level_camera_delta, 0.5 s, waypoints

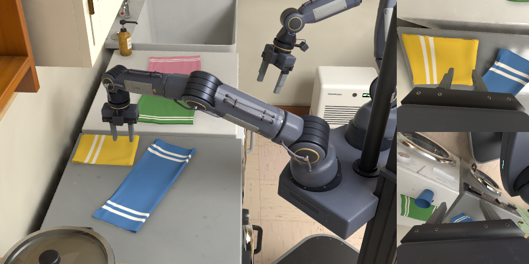R 225 936 1522, -29 94 -18, 52 0 -85, 80. L -258 1057 1395, 0 100 0, 99 0 -10, 44. Camera 1117, -1 60 80, 100 1 0

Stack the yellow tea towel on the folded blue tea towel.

R500500500 L497504499500496500500
